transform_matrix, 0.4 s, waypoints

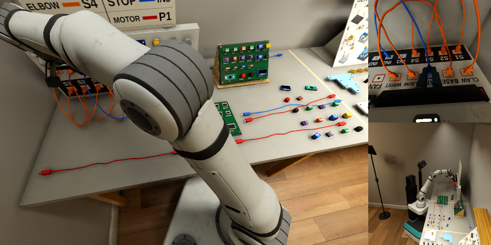R 285 671 157, 45 27 -85, -52 85 -1, 11. Base. Head 21 56. Camera -10 176 498, 52 20 -83, 36 -93 0
matrix: -0.723 -0.522 0.453 0.285 -0.446 0.853 0.272 0.671 -0.528 -0.006 -0.849 0.157; gripper: 0.011
base: 0.000 0.000 0.000
head: 0.365 0.976

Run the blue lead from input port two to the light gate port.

matrix: -0.722 -0.522 0.453 0.294 -0.446 0.853 0.272 0.677 -0.528 -0.006 -0.849 0.155; gripper: 0.000
head: 0.364 0.976
